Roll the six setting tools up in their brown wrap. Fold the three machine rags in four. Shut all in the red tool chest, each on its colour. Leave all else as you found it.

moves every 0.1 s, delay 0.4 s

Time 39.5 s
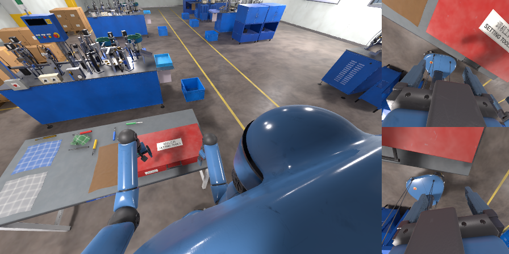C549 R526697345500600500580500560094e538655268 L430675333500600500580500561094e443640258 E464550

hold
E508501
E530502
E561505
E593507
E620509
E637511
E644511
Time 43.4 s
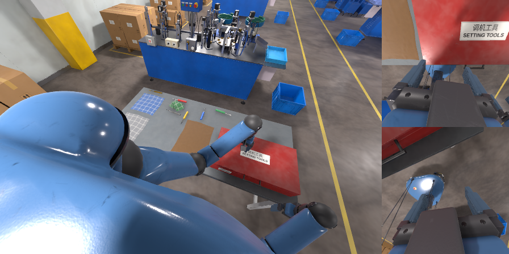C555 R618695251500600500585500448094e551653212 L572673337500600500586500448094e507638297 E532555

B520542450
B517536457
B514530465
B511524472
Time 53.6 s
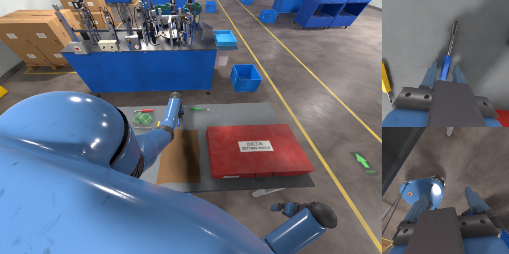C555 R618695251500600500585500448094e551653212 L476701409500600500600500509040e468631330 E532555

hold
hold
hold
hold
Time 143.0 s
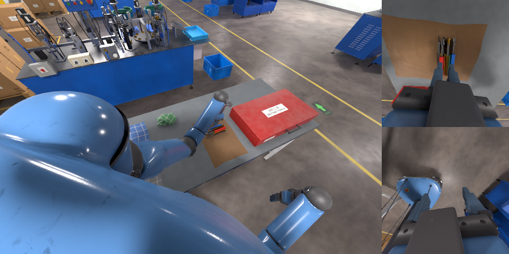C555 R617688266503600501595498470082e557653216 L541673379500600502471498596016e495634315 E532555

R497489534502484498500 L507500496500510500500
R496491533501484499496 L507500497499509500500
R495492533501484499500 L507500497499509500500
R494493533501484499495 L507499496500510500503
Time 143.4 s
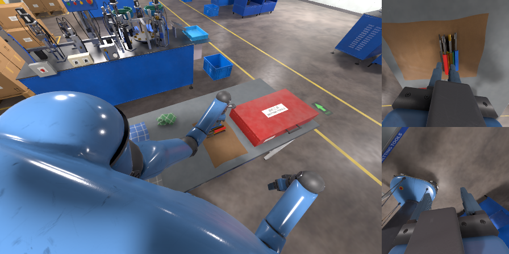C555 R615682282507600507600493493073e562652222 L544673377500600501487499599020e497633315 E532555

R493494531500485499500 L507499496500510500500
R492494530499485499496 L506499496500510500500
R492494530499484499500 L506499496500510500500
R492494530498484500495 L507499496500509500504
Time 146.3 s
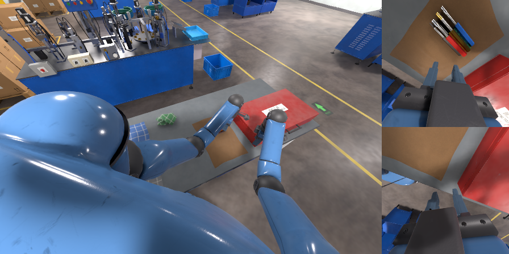C555 R601672344500600500552500586036e575630271 L558673371500600500551500586036e504630314 E532555

E408508
E398510
E409509
E439506
hold
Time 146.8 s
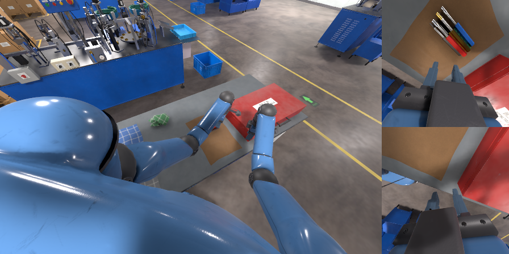C555 R587672355500600500541500591036e569630279 L541672376500600500541500591036e494630314 E525556

hold
hold
hold
hold
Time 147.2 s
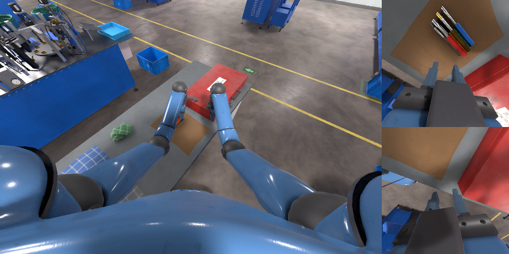C558 R532671379500600500503500600036e546629302 L482672381500600500502500600036e463629305 E502558

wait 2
B501497504
B503491512
L500500500 B507484521
B510477530
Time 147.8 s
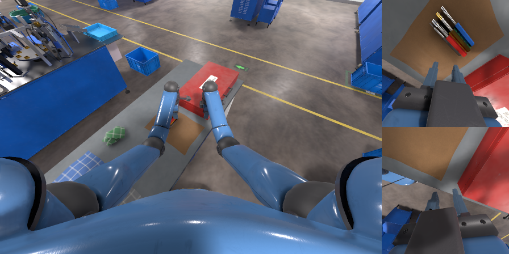C558 R526671380500600500498500600036e543629304 L475672380500600500498500600036e460629303 E500558

B513470539
B515464547
B518459554
B521454561
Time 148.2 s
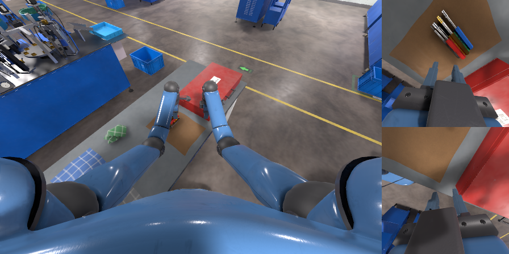C558 R526671381501600500498500600036e543629304 L476671380500600500498500600036e461629304 E500558

B523450567
B524447572
B526444575
B527442577
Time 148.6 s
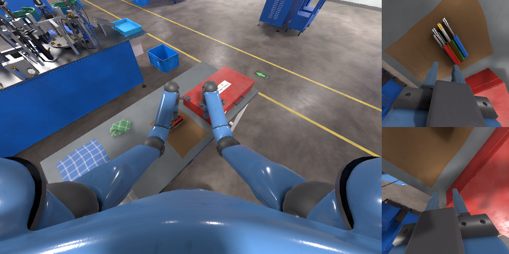C558 R526671381500600500498500600036e542629303 L475672380500600500498500600036e460629304 E500558

B527442578
B528442579
B527443577
B526445575
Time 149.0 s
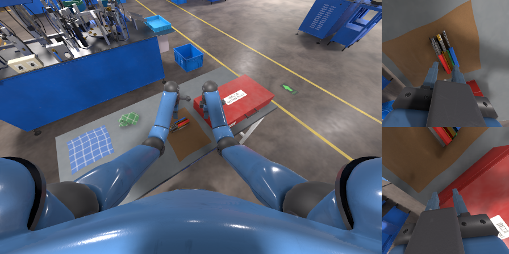C558 R526671381500600500498500600036e542629302 L475672380500600500498500600036e459629304 E500558

B524448571
B522451566
B520454561
B518459554
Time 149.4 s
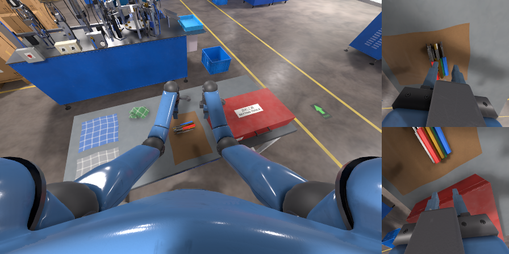C558 R526671380500600500498500600036e541629302 L475672380500600500498500600036e459629303 E500558

B515466546
B512472538
B509478529
B506485520
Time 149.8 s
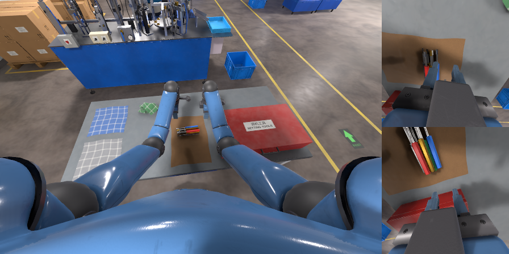C558 R526671380500600500498500600036e542629302 L475672380500600500498500600036e459629303 E500558

B503492511
hold
hold
hold
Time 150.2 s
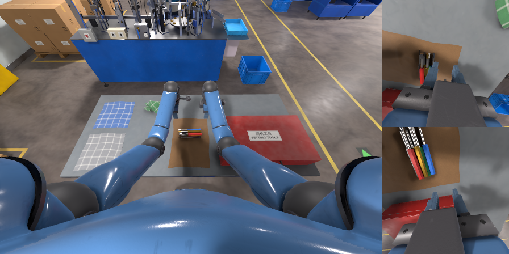C558 R526671380500600500498500600036e542629303 L475672380500600500498500600036e460629303 E500558

hold
hold
hold
R500507503 L501506504
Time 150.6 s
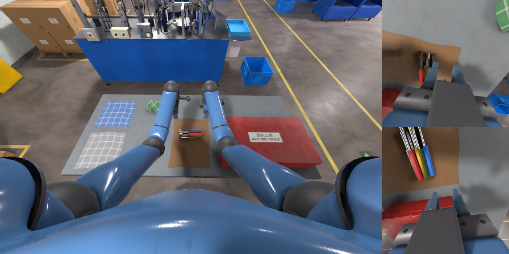C558 R526671380500600500498500600036e543629304 L475672380500600500498500600036e460629303 E500558

R499514507 L501513508
R499520511 L501520511
R500525512 L502525513
R500528512 L502526513
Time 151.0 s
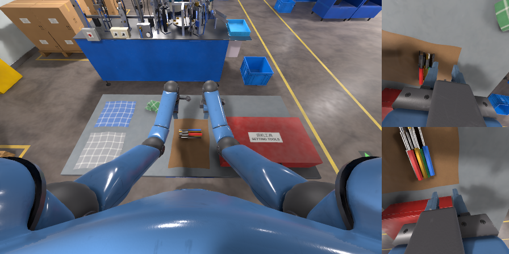C558 R526672381500600500498500600036e542629304 L475672380500600500498500600036e460629303 E500558

R500528511 L501526511
R500527509 L500525510
R500526507 L500525509
R500525506 L500525508
